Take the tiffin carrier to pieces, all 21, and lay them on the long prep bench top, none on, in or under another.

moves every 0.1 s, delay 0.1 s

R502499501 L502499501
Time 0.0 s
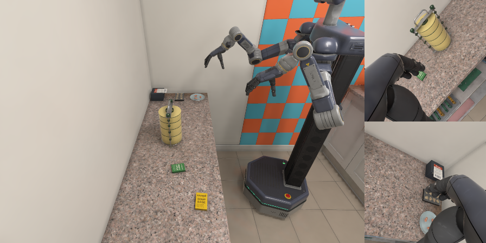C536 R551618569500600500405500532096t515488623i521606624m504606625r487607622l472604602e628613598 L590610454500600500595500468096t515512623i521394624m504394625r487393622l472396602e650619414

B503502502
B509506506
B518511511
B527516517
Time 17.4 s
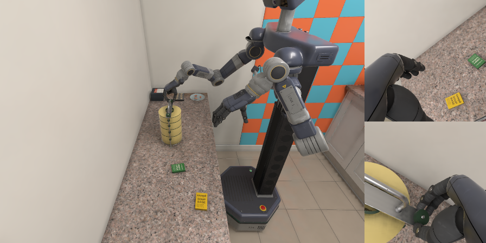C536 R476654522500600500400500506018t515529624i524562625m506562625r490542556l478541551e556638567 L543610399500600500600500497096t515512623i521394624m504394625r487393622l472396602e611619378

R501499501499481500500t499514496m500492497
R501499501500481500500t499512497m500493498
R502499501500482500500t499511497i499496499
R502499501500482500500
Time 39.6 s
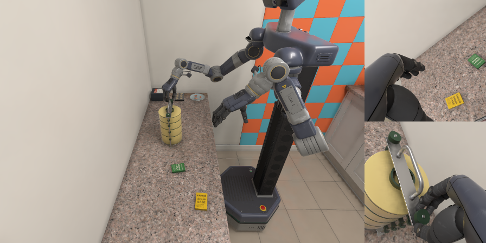C536 R476654522500600500430500429017t514530624i525561626m506563625r490542556l478541551e556634576 L543610399500600500600500497096t515512623i521394624m504394625r487393622l472396602e611619378

hold
R501499502500500500500
hold
Rm499492497
Rt501508498i498495498m500496498
Rt500499500i500501500m501500500
Rt500498500i500502500m500502500
Rt500497500i500502500m500503500
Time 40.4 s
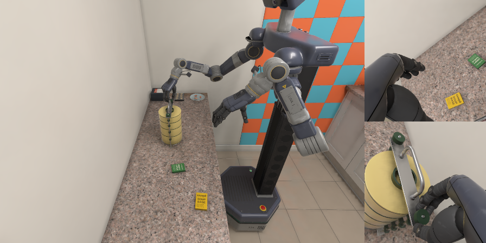C536 R476654522500600500430500428019t515528624i525562626m507564625r490543556l478542551e556633576 L543610399500600500600500497096t515512623i521394624m504394625r487393622l472396602e611619378

R502499501t500497500i500503500m500503500
Rt500493500i500510499m500507500r500498502l500498502
Rt500496500i499509499r500499504l500499503
Ri499505500r500497505l501498506
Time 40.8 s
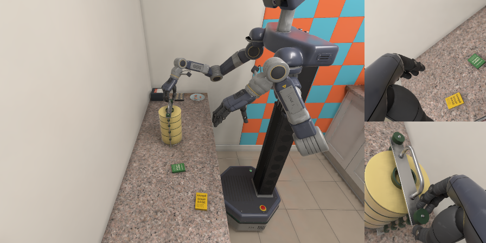C536 R476654523500600500430500428031t515523624i525569626m507569625r490542557l478541552e556633576 L543610399500600500600500497096t515512623i521394624m504394625r487393622l472396602e611619378

Rm500501500r500499506l501499503
Ri499499500l501498504
R501500501500505500500r500500504l501499503
R501500501500512500500
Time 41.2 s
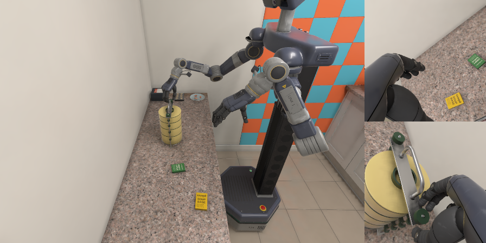C536 R476654523500600500429500429034t515522624i524572626m507572625r490540563l479539557e556634576 L543610399500600500600500497096t515512623i521394624m504394625r487393622l472396602e611619378

R501500500500522500500r500500502l500500502
R501499500500533500500
R502499501500538500500r500500501e502506491
R501499501500538500500e498502488
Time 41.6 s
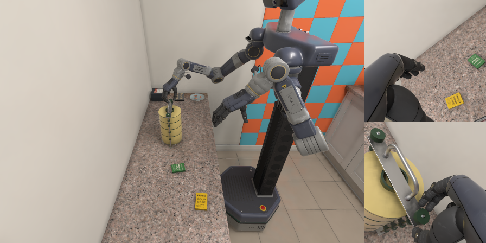C536 R476654523500600500411500455034t515522624i524572625m507572625r490540565l479539559e558636574 L543610399500600500600500497096t515512623i521394624m504394625r487393622l472396602e611619378

R500500500500537500500e494500484
R501500500500535500500e491498482
R501499501500534500500e489496481
R501498501500534500500e487493479
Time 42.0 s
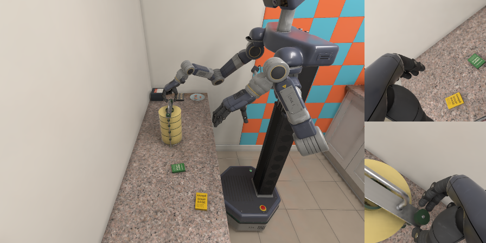C536 R476654522500600499401500517034t515522624i524572625m507572625r490540566l479539559e555636565 L543610399500600500600500497096t515512623i521394624m504394625r487393622l472396602e611619378

R501499500501532500500
R501499500501531500500
R501499501500530500500
R501499501500528500500
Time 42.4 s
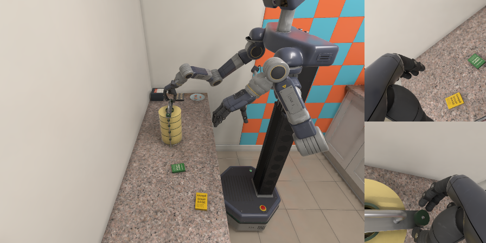C536 R476654522500600500421500562034t515522624i524572625m507572625r490540566l479539559e549633555 L543610399500600500600500497096t515512623i521394624m504394625r487393622l472396602e611619378

R502500502500527500500
R502500501500526500500
R501499501500519500500
R501499501
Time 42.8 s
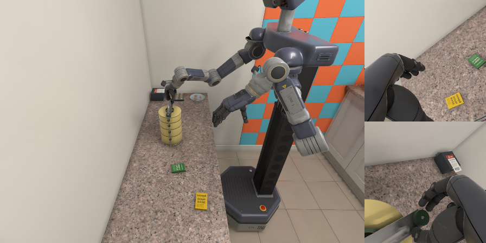C536 R476654522500600500452500588034t515522624i524572625m507572625r490540566l479539559e546628547 L543610399500600500600500497096t515512623i521394624m504394625r487393622l472396602e611619378

hold
Rt500501500i500499500m500499500
R502499501500500500500t500505500i500495500m500495500
Rm500495500
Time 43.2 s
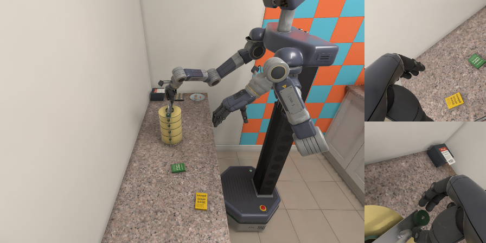C536 R476654522500600500455500589033t515523624i524571625m507571625r490540566l479539559e546628546 L543610399500600500600500497096t515512623i521394624m504394625r487393622l472396602e611619378

Rt500505500i500495500m500495500
Rt500504500i500495500m500495500
Rt500504500i500495500m500495500
Rt500499500i500495500m500495500
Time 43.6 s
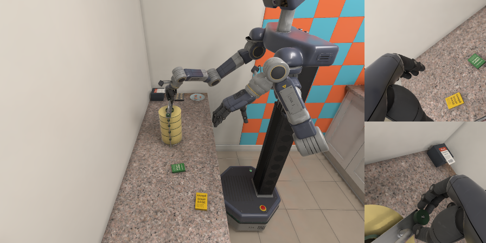C536 R477654522500600500455500589021t515528625i524564625m507564626r490540566l479539559e546628546 L543610399500600500600500497096t515512623i521394624m504394625r487393622l472396602e611619378

Ri500499500m500494500
Rt501506499i500497499m500498499
R501500501t501514496i499495498m499497497r500500497l500501498
Rt502518495i499494498m499495497l501500497
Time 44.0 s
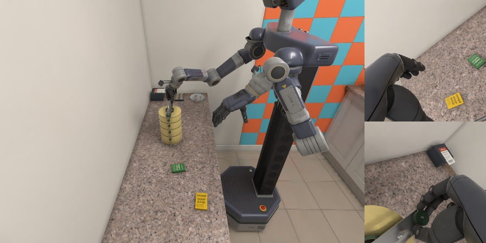C536 R476654522500600500455500589019t515528625i524562625m507561626r490540566l479539559e546628546 L543610399500600500600500497096t515512623i521394624m504394625r487393622l472396602e611619378

R501500501500495500500t501514496i499495498m500496498r500500497l501501497
R501499501500487500500i499494498m500495498r500500497l501501498
R501499502500482500500i499493498r500500497l501500498e504506516
R501499502500481500500l500500498
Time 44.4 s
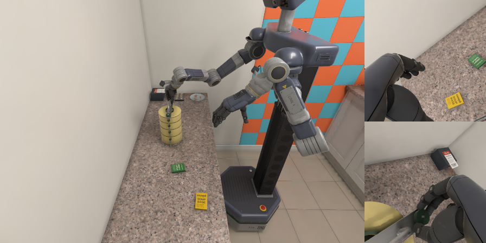C536 R477654522500600500444500583017t515530624i524563625m506562625r490540562l479540556e547630551 L543610399500600500600500497096t515512623i521394624m504394625r487393622l472396602e611619378

R501499502500481500500t501514496i499492498m500494498r500500497l500500498
R501499502500481500500t501516496l500500498
R501499501499481500500t501518495i499491498m500494498r500501497l500501498
R501499501499481500500i498491497l500501498
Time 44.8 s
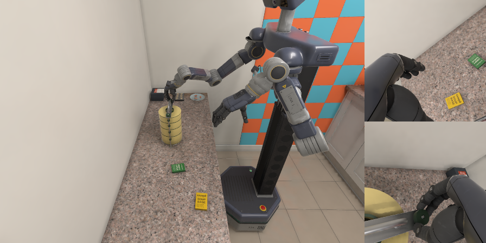C536 R477654522500600500422500563017t515530624i524563625m506561625r490540559l479540553e550633557 L543610399500600500600500497096t515512623i521394624m504394625r487393622l472396602e611619378

R501499501500481501500m500493497
R501499501500482501500t501517495r500501499l500501499
R501499501500482500500
R501499501500481500500e505501514
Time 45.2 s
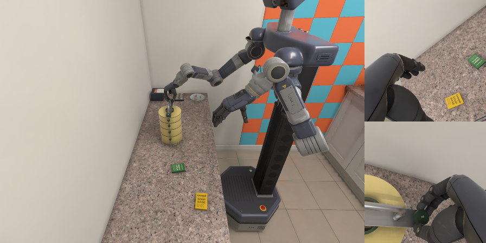C536 R477654522500600500408500538017t515530624i523563625m507561625r490541557l478541552e554636562 L543610399500600500600500497096t515512623i521394624m504394625r487393622l472396602e611619378

R501499501499481500500r500501499
R501499501499481500500
R501499501500481500500
R501499501500481500500
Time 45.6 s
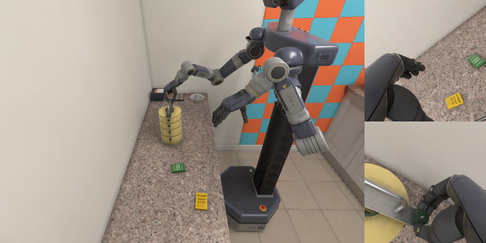C536 R476654522500600500400500509017t515530624i523563625m507561625r490542556l478542551e556637568 L543610399500600500600500497096t515512623i521394624m504394625r487393622l472396602e611619378

R501499501500482500500
R502499501499482500500
R502499501499481500500
R501499501500481500500
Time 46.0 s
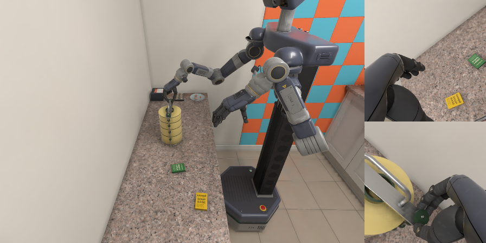C536 R476654522500600500402500481017t515530624i523563625m507561625r490542556l478542551e558637571 L543610399500600500600500497096t515512623i521394624m504394625r487393622l472396602e611619378

R502498501500481500500
R502498501500481501500
R502499501499481500500e498494508
R502498501499481500500e496493508
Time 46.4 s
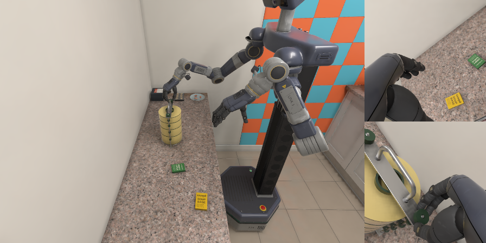C536 R476654522500600500410500456017t515530624i523563625m507561625r490542556l478542551e558636574 L543610399500600500600500497096t515512623i521394624m504394625r487393622l472396602e611619378

R502498501500482500500
R502498501500482500500
R502498501500486500500
hold
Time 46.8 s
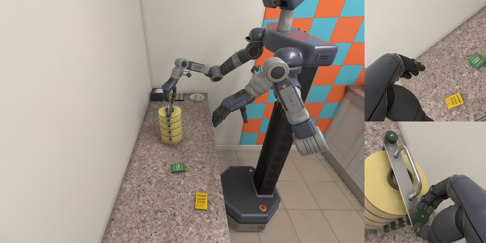C536 R476654522500600500426500432017t515530624i523563625m507561625r490542556l478542551e556633576 L543610399500600500600500497096t515512623i521394624m504394625r487393622l472396602e611619378

hold
Rt501515495m499493497r499501500
Rt500507498i500495499m500497499
Rt500499500i500501500m501500500r500499500
Rt500498500i500502500m500502500r501499500
Rt500497500i499503500m500503500
Rt500496500i500503500m500503500
